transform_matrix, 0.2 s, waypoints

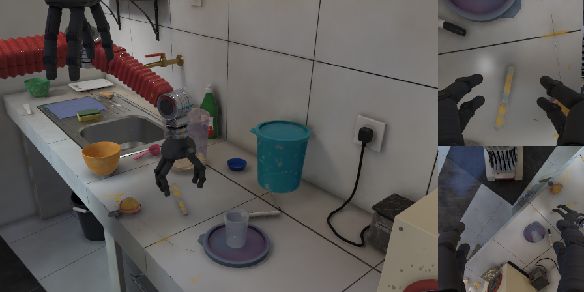R 465 80 504, 0 0 -100, 0 100 0, 126, tips 18 -74 147, 18 74 147, -18 74 147, -18 -74 147. L 559 387 88, 6 -8 -100, -83 -56 0, 82, tips 18 49 147, 18 -49 147, -18 -49 147, -18 49 147. Camera 771 -553 654, -10 90 -42, 99 12 1
right matrix: -1.000 -0.001 -0.002 0.465 -0.001 1.000 0.000 0.080 0.002 0.000 -1.000 0.504; gripper: 0.126; thumb: 0.018 -0.074 0.147; index: 0.018 0.074 0.147; middle: -0.018 0.074 0.147; ring: -0.018 -0.074 0.147
left matrix: 0.561 -0.826 0.057 0.559 -0.822 -0.564 -0.081 0.387 0.099 -0.002 -0.995 0.088; gripper: 0.082; thumb: 0.018 0.049 0.147; index: 0.018 -0.049 0.147; middle: -0.018 -0.049 0.147; ring: -0.018 0.049 0.147

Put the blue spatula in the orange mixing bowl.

right matrix: -1.000 -0.001 -0.001 0.464 -0.001 1.000 -0.001 0.081 0.001 -0.001 -1.000 0.504
left matrix: 0.493 -0.870 0.032 0.555 -0.869 -0.494 -0.039 0.400 0.050 -0.009 -0.999 0.084; thumb: 0.018 0.048 0.147; index: 0.018 -0.048 0.147; middle: -0.018 -0.048 0.147
